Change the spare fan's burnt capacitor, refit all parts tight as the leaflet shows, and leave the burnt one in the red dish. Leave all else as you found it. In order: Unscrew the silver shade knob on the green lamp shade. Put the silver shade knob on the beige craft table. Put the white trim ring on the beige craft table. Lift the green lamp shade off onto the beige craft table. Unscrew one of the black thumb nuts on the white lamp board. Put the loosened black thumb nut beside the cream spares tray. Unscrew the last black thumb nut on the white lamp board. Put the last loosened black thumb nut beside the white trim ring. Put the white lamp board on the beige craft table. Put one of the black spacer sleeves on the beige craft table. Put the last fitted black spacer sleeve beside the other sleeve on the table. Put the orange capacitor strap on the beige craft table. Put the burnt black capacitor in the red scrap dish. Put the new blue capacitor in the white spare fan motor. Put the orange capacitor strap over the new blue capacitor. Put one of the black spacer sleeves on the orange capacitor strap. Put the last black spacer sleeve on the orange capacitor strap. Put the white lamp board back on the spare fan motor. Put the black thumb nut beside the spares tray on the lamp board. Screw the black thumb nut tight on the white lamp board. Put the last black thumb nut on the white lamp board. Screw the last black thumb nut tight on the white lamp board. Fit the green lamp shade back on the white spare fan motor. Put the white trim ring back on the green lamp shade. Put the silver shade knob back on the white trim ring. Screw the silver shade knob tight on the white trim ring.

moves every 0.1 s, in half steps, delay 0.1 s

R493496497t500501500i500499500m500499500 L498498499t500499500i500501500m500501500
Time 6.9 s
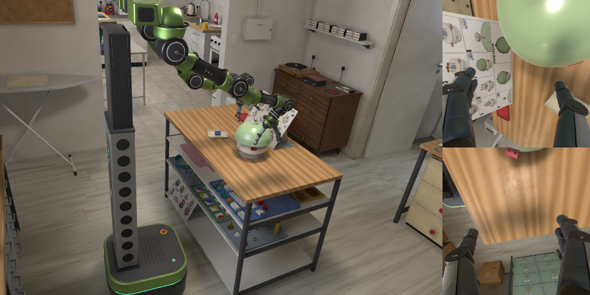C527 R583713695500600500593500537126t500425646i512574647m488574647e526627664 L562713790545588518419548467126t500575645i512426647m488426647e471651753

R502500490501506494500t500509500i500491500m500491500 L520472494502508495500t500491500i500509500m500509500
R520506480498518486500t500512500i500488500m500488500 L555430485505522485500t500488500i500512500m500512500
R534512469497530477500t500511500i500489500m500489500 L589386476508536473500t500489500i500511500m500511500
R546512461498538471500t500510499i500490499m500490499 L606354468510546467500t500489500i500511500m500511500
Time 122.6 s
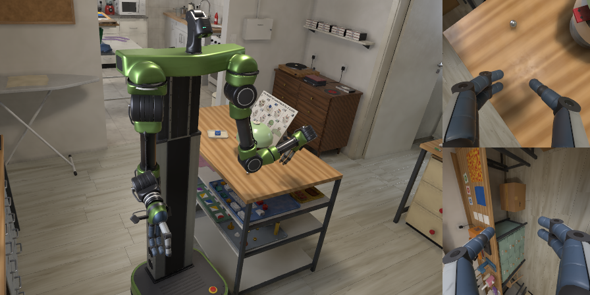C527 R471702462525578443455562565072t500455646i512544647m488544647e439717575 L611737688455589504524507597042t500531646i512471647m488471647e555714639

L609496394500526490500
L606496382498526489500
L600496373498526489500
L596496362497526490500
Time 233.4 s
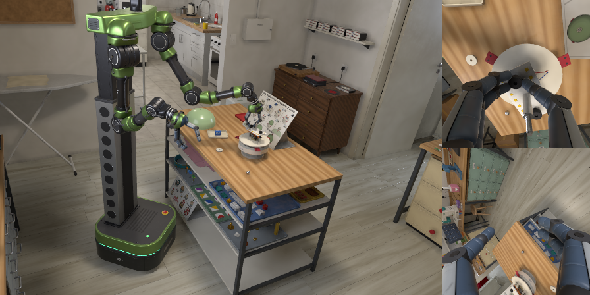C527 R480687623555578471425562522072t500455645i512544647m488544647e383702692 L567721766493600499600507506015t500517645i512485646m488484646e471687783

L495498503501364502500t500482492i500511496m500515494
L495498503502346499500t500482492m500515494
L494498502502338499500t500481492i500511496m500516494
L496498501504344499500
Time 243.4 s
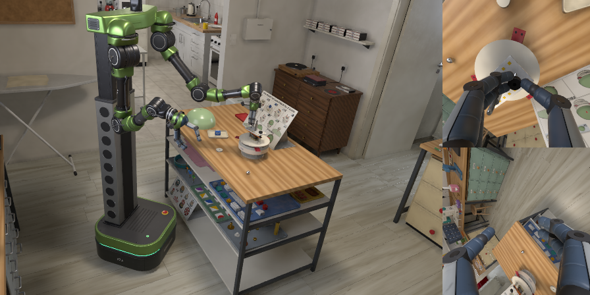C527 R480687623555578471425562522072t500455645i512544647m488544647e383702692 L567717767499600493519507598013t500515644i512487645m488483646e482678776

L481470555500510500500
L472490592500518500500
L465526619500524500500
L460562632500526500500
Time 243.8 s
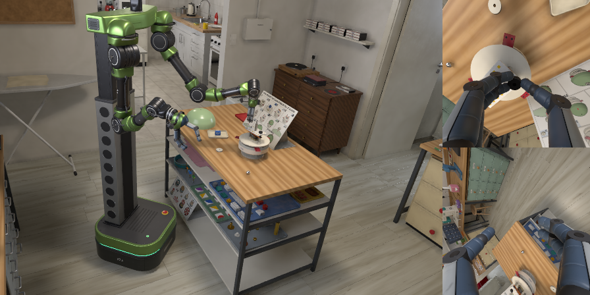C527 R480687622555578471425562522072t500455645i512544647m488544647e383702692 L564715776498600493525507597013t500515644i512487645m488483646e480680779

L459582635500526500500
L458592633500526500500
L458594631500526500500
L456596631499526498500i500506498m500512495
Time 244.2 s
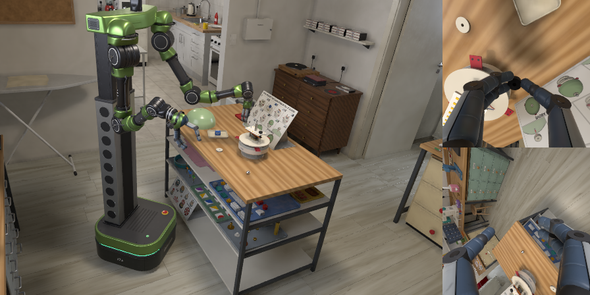C527 R480687623555578471425562522072t500455645i512544647m488544647e383702692 L558728797497600493539508592013t500515644i512487645m488483646e470688789

L456596631499526498500t500488495i500507497m500514494
L456596631499526498500t500486494i500509497m500515494
L458594627499526498500t500485494m500516494
L464580609501522498500i500509496
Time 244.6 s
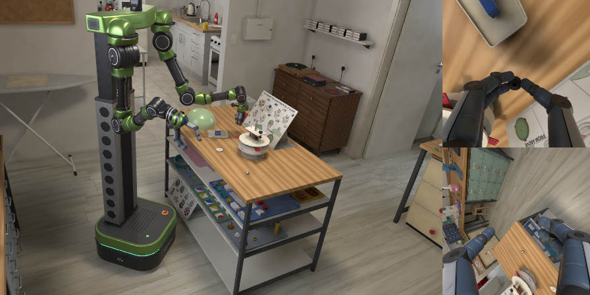C527 R480687623556578471425562522072t500455645i512544647m488544647e383702692 L552743817496600492552509585012t500515644i512488645m488483646e460694796

L473564586501518498500
L478548566501514498500
L483538552501510498500t500488495i500506498m500514495
L485528539502508499500t500491497i500504499m500512496
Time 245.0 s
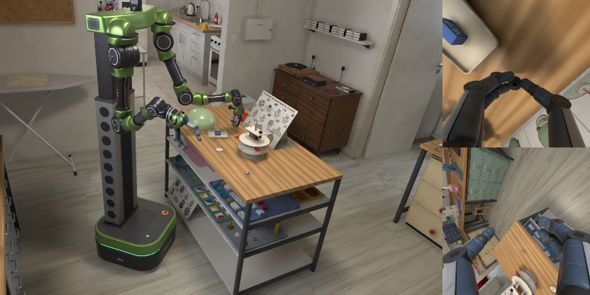C527 R480687623555578471425562522072t500455645i512544647m488544647e383702692 L548754831495600493560508580012t500515644i512488645m488483646e456695801

L487520530
L491512521500504500500
L493508512
L495504505
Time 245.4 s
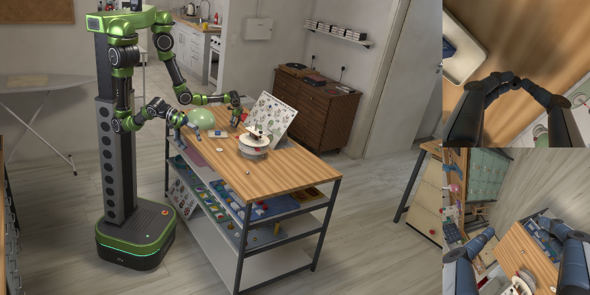C527 R480687623555578471425562522072t500455645i512544647m488544647e383702692 L546757836495600494562508578013t500516645i512488645m488483646e455695802

hold
hold
hold
L498508501501500498500
L496518501501500496500
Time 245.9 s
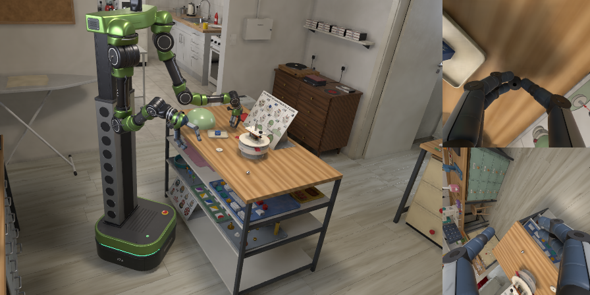C527 R480687623555578471425562522072t500455645i512544647m488544647e383702692 L546758837495600493563508577013t500516645i512488645m488483646e455696803

L496526501
L498526501
L498522501
L498516501t500492497i500503499m500511496
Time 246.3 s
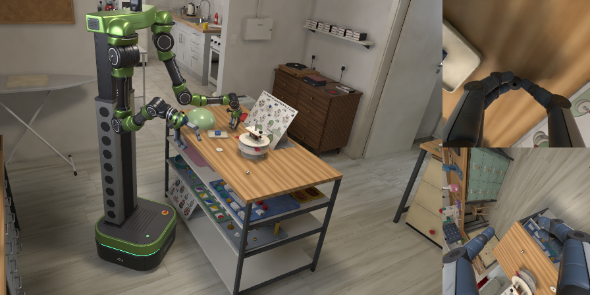C527 R480687623555578471425562522072t500455645i512544647m488544647e383702692 L546762837497600494563507577013t500516645i512488645m488483646e454696802

L498510501
hold
L498502499
hold
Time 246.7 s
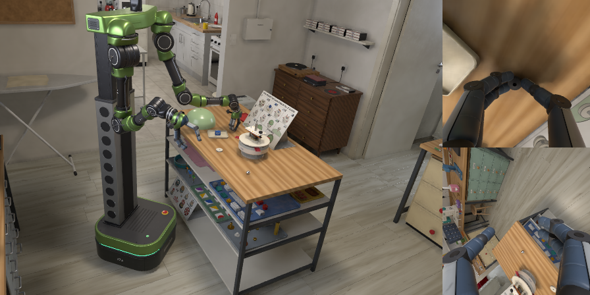C527 R480687623555578471425562522072t500455645i512544647m488544647e383702692 L546764837497600494563507577013t500516645i512488645m488483646e454696803

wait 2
Lt500494498m500509497
Lt500498499i500501499m500503499
L498498501t500501500i500499500m500499500
Lt500502500i500498500m500498500
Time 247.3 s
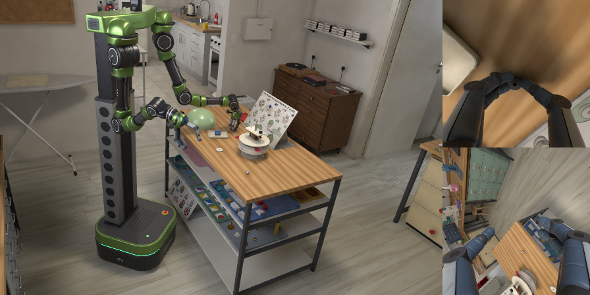C527 R480687623555578471425562522072t500455645i512544647m488544647e383702692 L546764837497600494563507577014t500516645i512488645m488483646e454696802

Lt500503500i500496500m500497500
Lt500504500i500495500m500496500
Lt500509500i500490501m500492500
Lt500510500i500491501m500495500
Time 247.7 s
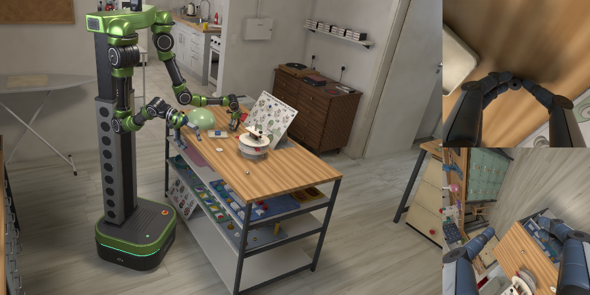C527 R480687623555578471425562522072t500455645i512544647m488544647e383702692 L546764837497600494563507577020t500519645i512484645m488480646e454696802

Lt500510501i500493501
Lt500507501
L498498501
L498490501
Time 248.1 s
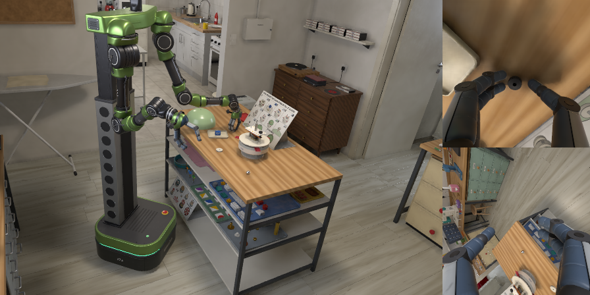C527 R480687623555578471425562522072t500455645i512544647m488544647e383702692 L546764837497600494563507577037t500529645i512475646m488475646e454696802

L499478498
L500452494500502500500t500499500
L506424482500506500500t500496500
L517404448500516500500
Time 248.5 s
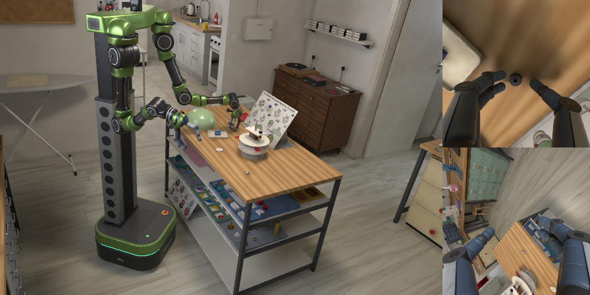C527 R480687623555578471425562522072t500455645i512544647m488544647e383702692 L546760837497600494563507577039t500531646i512475646m488475646e454696802

L531396411500526500500
L542392384501536502500
L547390372501540502500
L550390367501542502500
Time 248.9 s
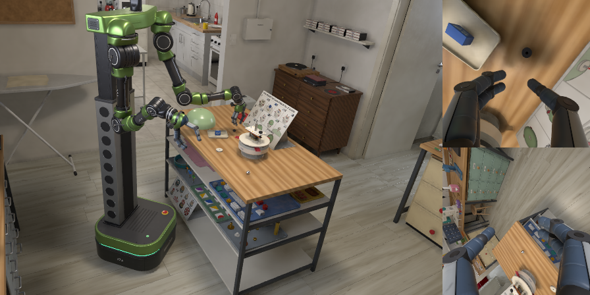C527 R480687623555578471425562522072t500455645i512544647m488544647e383702692 L551744823496600495573506568035t500527646i512475646m488475646e455696800

L551392369500542500500
L551390369500542500500
L549390370500542500500
L548388368500542500500
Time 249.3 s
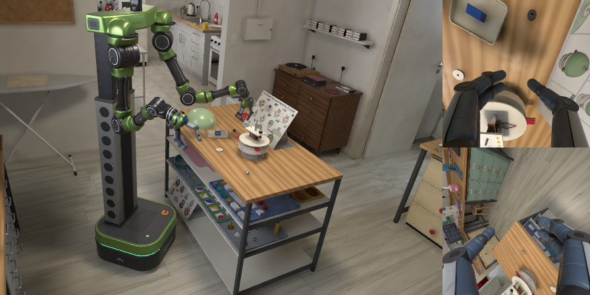C527 R480687623555578471425562522072t500455645i512544647m488544647e383702692 L559727803495600497587506549035t500527646i512475646m488475646e462693795

L548390368498542501500
L550392367498544501500
L550396367499544502500
L553412360500546500500
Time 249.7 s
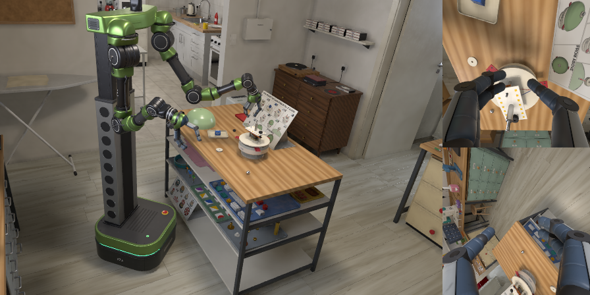C527 R480687623555578471425562522072t500455645i512544647m488544647e383702692 L567710782494600498596506528035t500527646i512475646m488475646e472687788

L554434352500548500500
L558470349500548500500
L553504356500544500500
L539538397500530500500
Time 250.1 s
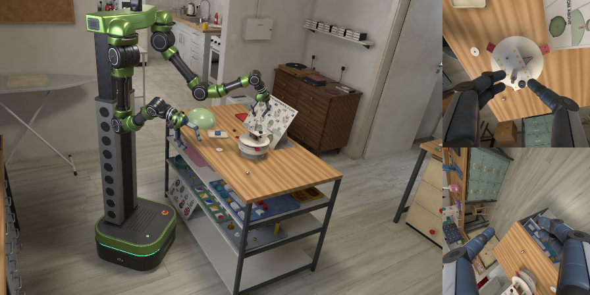C527 R480687623555578471425562522072t500455645i512544647m488544647e383702692 L576701759493600500600507502035t500527646i512475646m488475646e483677779

L522558441499518498500
L507568480
L499566496498504499500
L496554501
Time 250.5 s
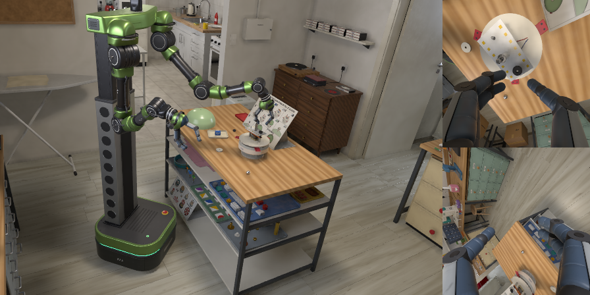C527 R480687622555578471425562522072t500455645i512544647m488544647e383702692 L580709748493600502599507492035t500527646i512475646m488475646e486673773

L498540501
L498526501
L498516501
hold
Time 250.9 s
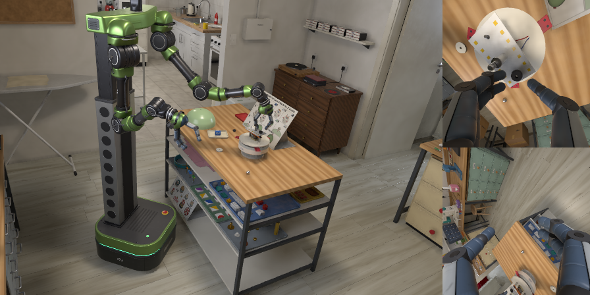C527 R480687623555578471425562522072t500455645i512544647m488544647e383702692 L580716748493600501599507491035t500527646i512475646m488475646e485675774

hold
hold
hold
L500510500
L499522498
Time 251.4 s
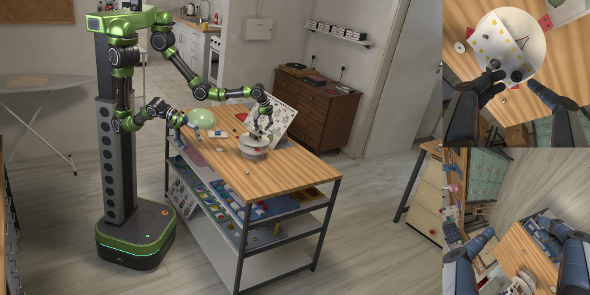C527 R480687623555578471425562522072t500455645i512544647m488544647e383702692 L580716748493600501599507491035t500527646i512475646m488475646e485675774

L499528498
L498524501
L498518501
L498514501
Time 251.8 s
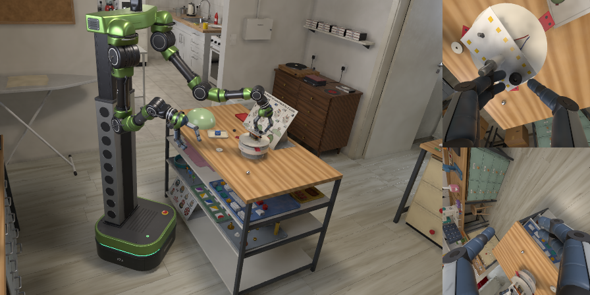C527 R480687623555578471425562522072t500455645i512544647m488544647e383702692 L581720748493600501599507491035t500527646i512475646m488475646e485675774

L498508501
hold
L497502503
hold
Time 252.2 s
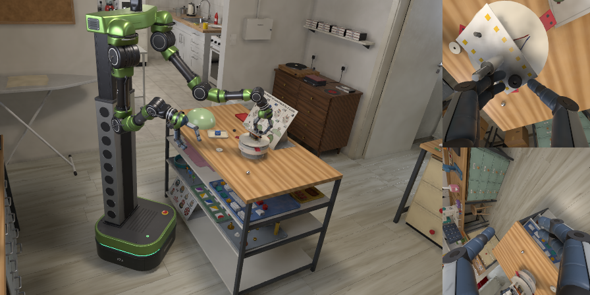C527 R480687623555578471425562522072t500455645i512544647m488544647e383702692 L581722748493600501599507491035t500527646i512475646m488475646e484675774

hold
L498500501
hold
Lt500499500
Lt500496500i500504500m500503500
Lt500489500i500511500m500511500
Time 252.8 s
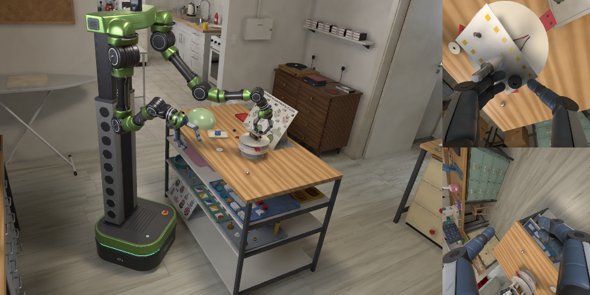C527 R480687623555578471425562522072t500455645i512544647m488544647e383702692 L581722748493600501599507491035t500527645i512475646m488475646e484675774

L496498501t500492498i500506499m500506499
L496498501500498500500t500480492i500515495m500516495
L496498501500496500500t500470484i500524490m500524490
Lt500470483i500524489m500525489
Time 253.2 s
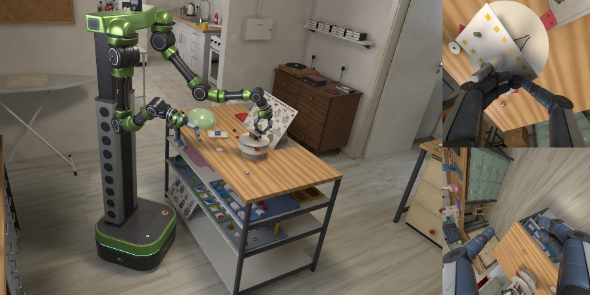C527 R480687623555578471425562522072t500455645i512544647m488544647e383702692 L580723748493600501599507492014t500516643i512485645m488484645e484676774

L496496501500488500500i500521490
L496496501500452500500i500520491
L497496503500410500500
L497496503500376500500
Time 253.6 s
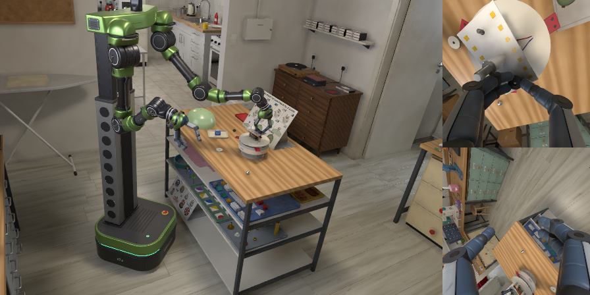C527 R480687623555578471425562522072t500455645i512544647m488544647e383702692 L580723748492600500600508505012t500515643i512487644m488485645e484675774

L495496503501360498500
L496496501501354498500
L496496501503352497500t500473485m500523490
L496496501502352499500
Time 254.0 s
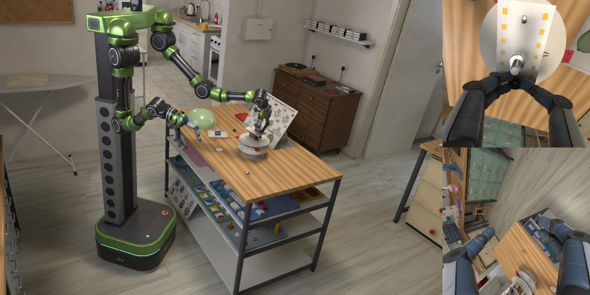C527 R480687623555578471425562522072t500455645i512544647m488544647e383702692 L580723749494600494571508570011t500515643i512487644m488485645e488670769

L496494501504358499500
L496494501504396499500
L499494502504438499500
hold
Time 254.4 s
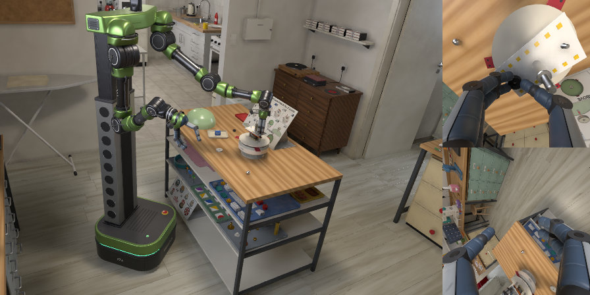C527 R480687623556578471425562522072t500455645i512544647m488544647e383702692 L580723749499600493510508599011t500515643i512487644m488485645e497657765

hold
Lt500474486i500519492m500522490
hold
L500496500500500500500t500480491i500514494m500517493
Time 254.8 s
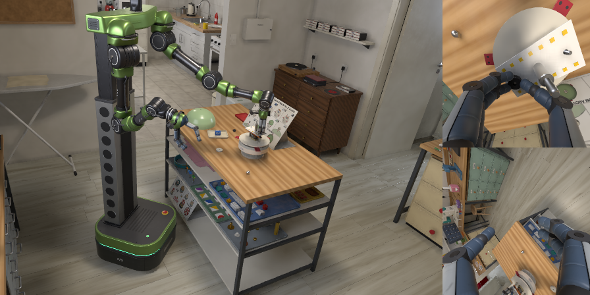C527 R480687623555578471425562522072t500455645i512544647m488544647e383702692 L580723749500600493503507600012t500515643i512487645m488485645e498654764

L500496500500502500500t500493497i500505498m500506498
L500496500500510500500t500501500i500499500m500499500
L500496500499546498500t500502500i500498500m500498500
L500496500499586498500m500498500
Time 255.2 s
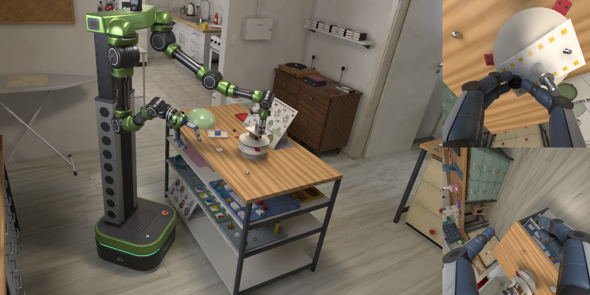C527 R480687623555578471425562522072t500455645i512544647m488544647e383702692 L580722749499600493505507600015t500517643i512485645m488484645e499653764

L501498502500618500500
L501498502500634500500
L499498502502640499500t500499499
L499498502501640498500
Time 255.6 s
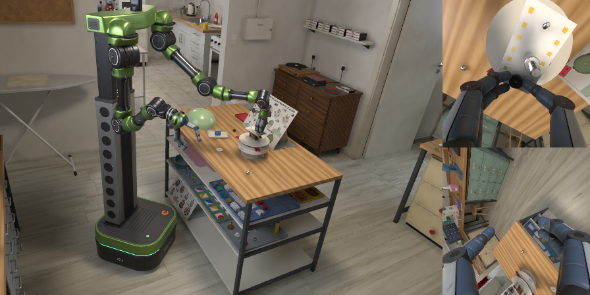C527 R480687623555578471425562522072t500455645i512544647m488544647e383702692 L580722748494600494562508578018t500519643i512484645m488482645e492665767

L498498501501640498500
L500498500499634496500
L500498500499606496500t500498500
L501496502499572496500t500497499
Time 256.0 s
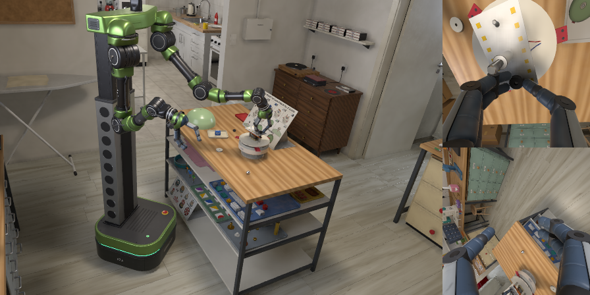C527 R480687623555578471425562522072t500455645i512544647m488544647e383702692 L580722748492600499598508515019t500519643i512484645m488482645e485674772

L501498502499540498500
hold
L498498501500510500500
L496498501500504500500
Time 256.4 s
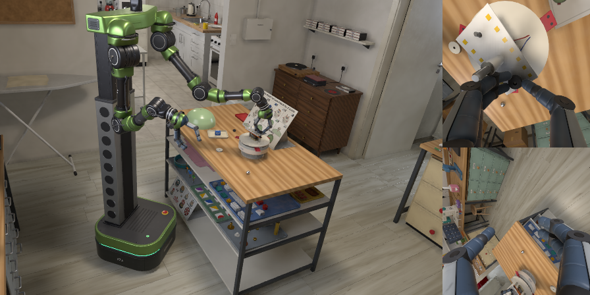C527 R480687623555578471425562522072t500455645i512544647m488544647e383702692 L580722748493600501599507492017t500518643i512484645m488482646e484675774

hold
hold
Lt500499500
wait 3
L496498501
hold
hold
L498498501500498500500t500505502i500501501m500502501
L498498499
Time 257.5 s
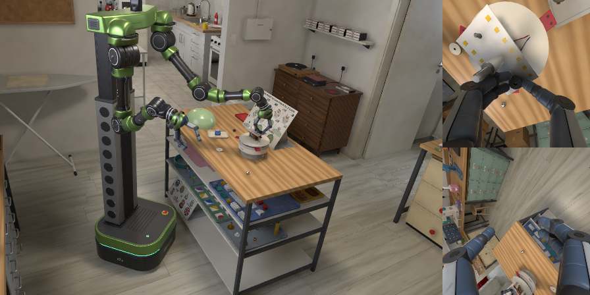C527 R480687623555578471425562522072t500455645i512544647m488544647e383702692 L580722748493600501599507490018t500518643i512484645m488482646e484676774

L498496499500496500500t500505502m500503501
Lt500495499i500503499m500503499
L498496501499496498500t500480493i500513495m500513495
L498498501499488498500t500469485i500522490m500522489
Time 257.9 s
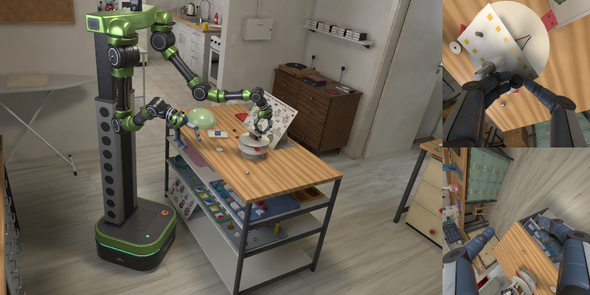C527 R480687623555578471425562522072t500455645i512544647m488544647e383702692 L580722748493600501599507492017t500520644i512485646m488485646e484675774

L499498502500452500500t500471484i500523488m500523488
L497496503498410501500t500473486i500523489m500523489
L497496503500378500500t500475487i500521490m500522490
L497496503500360500500t500476488i500521491
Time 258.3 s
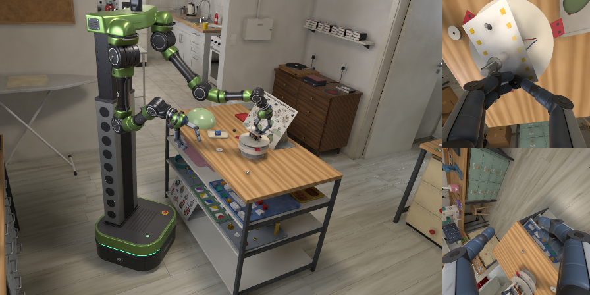C527 R480687623555578471425562522072t500455645i512544647m488544647e383702692 L580722748492600498598508520012t500516643i512488645m488486645e484675773

L496496501502354499500i500520491m500521491
L496496501501352498500m500520491
L496496501502352499500t500477489i500519491
L496496501504358499500t500478489m500519491
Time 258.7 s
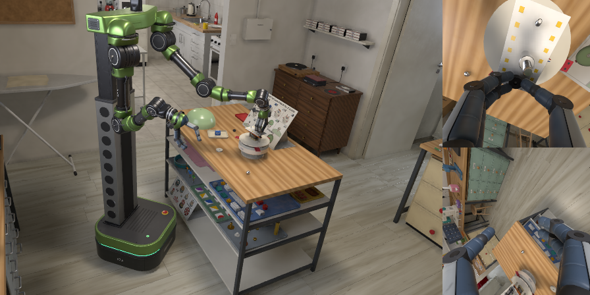C527 R480687623555578471425562522072t500455645i512544647m488544647e383702692 L580722748496600493555509583012t500516643i512488645m488487645e490667768

L497496503504396499500t500478490i500519492
L497496503504438499500m500518492
Lt500479490i500518492
hold
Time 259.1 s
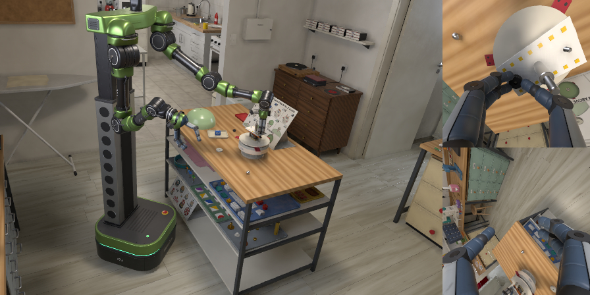C527 R480687623555578471425562522072t500455645i512544647m488544647e383702692 L580722749500600493505507600012t500516643i512487645m488487645e498655765

hold
hold
L498496501500502500500t500484494i500514495m500513495
L498496501500512500500t500495498i500505498m500505498
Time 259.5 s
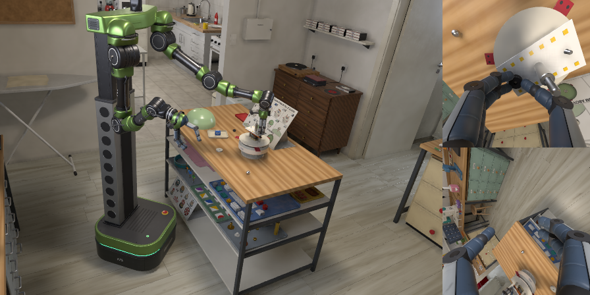C527 R480687623555578471425562522072t500455645i512544647m488544647e383702692 L580722749500600493502507600012t500516643i512487645m488487645e498654764

L500498500500548500500t500501500i500499500m500499500
L500498500500592500500t500502500i500498500m500498500
L500498500500624500500t500502500i500497500m500497500
L498498501500642500500
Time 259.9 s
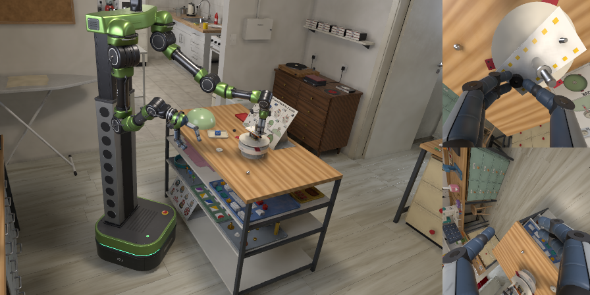C527 R480687623555578471425562522072t500455645i512544647m488544647e383702692 L580722748498600493531508595017t500519644i512485646m488485646e496658765

L499498502499646498500
L499498502501648498500t500500499
L499498502501648496500
L499498502501642496500
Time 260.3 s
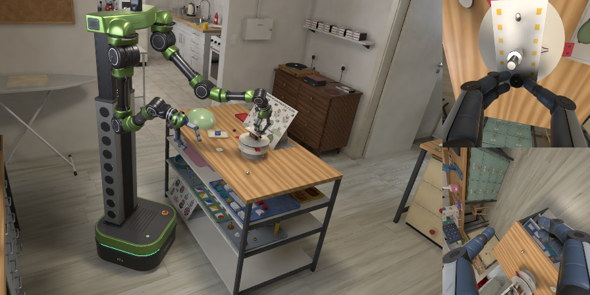C527 R480687623555578471425562522072t500455645i512544647m488544647e383702692 L580722748492600496589508545020t500520644i512483646m488483646e487671770

L501498502499604496500
L501498502t500499500
L501498502499524498500
Lt500499501i500497500m500497500
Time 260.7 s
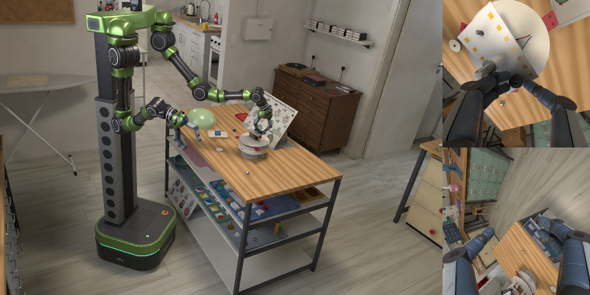C527 R480687623555578471425562522072t500455645i512544647m488544647e383702692 L580722748493600500599507493020t500520643i512483646m488483646e484675774

hold
Li500497500
Lt500500502i500503501m500503501
Lt500499502
L496498501500498500500t500498501
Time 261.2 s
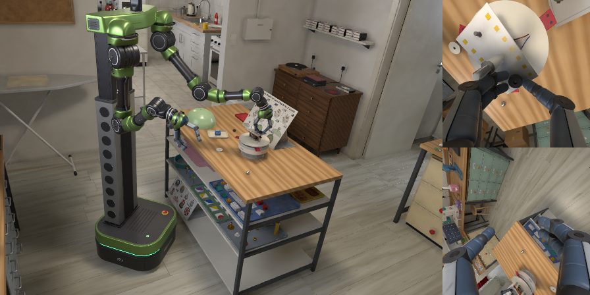C527 R480687623555578471425562522072t500455645i512544647m488544647e383702692 L580722748493600501599507491022t500520644i512481646m488481646e484676774

Lt500499500i500501500m500501500
L496498501500496500500t500493497i500506498m500506498
L496498501500496500500t500486494i500511496m500511496
L497498503500488500500t500487495
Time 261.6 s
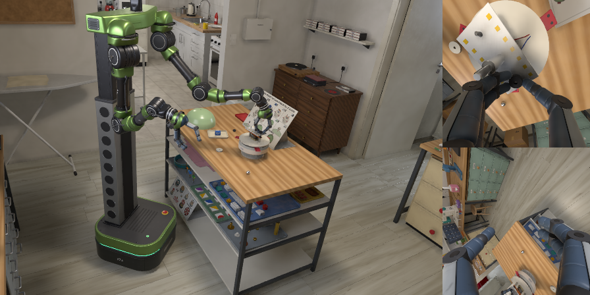C527 R480687623555578471425562522072t500455645i512544647m488544647e383702692 L580722748493600501599507492017t500518645i512484647m488484647e484676774

L497498503500452500500
L497498503500410500500
L497498503500376500500t500487495
L497496503500360500500t500485494i500510496m500510496
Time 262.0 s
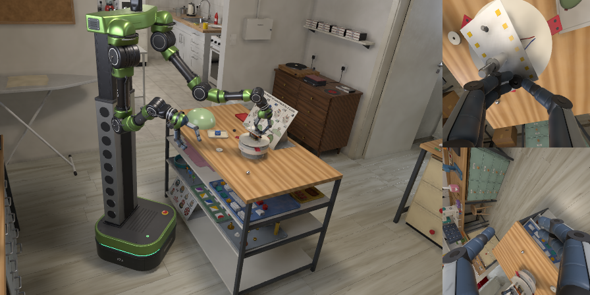C527 R480687623555578471425562522072t500455645i512544647m488544647e383702692 L580722748493600499599507512014t500517645i512487646m488486646e484675773

L497496503502354499500t500483493m500511495
L497496503502352499500i500510496m500511496
L496496501502352499500
L494496502504358499500i500511496
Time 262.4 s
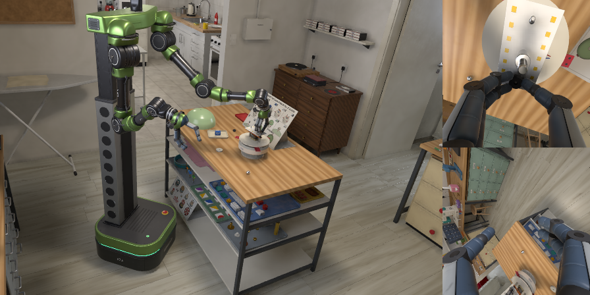C527 R480687623555578471425562522072t500455645i512544647m488544647e383702692 L580722748495600493563509577013t500517644i512487646m488486646e490667768

L495496503504396499500
hold
L497496503502474501500t500484494
hold
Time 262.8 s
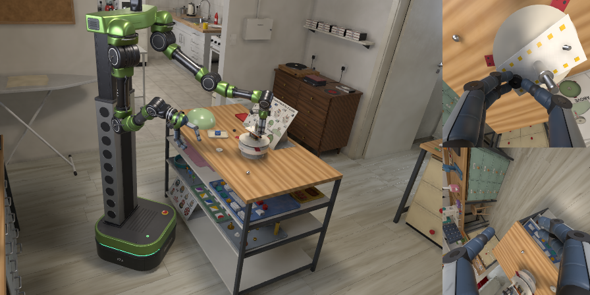C527 R480687623555578471425562522072t500455645i512544647m488544647e383702692 L580722749500600493507507599013t500516644i512486646m488486646e498655765

L496496501
Lt500486495i500511496
Lt500489496i500508497m500508497
L496496501499502498500t500496499i500503499m500503499
